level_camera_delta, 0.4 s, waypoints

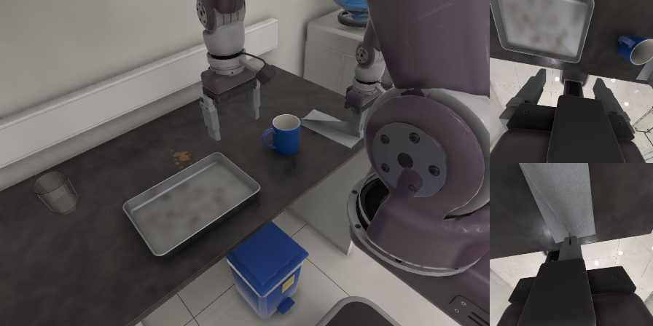R 291 559 737, 0 100 0, 77 0 64, 2. L -49 374 532, 0 100 0, 77 0 64, 94. Camera 609, -5 68 73, 100 7 0

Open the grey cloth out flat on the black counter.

R550513541500500500499 L500500501500500500500
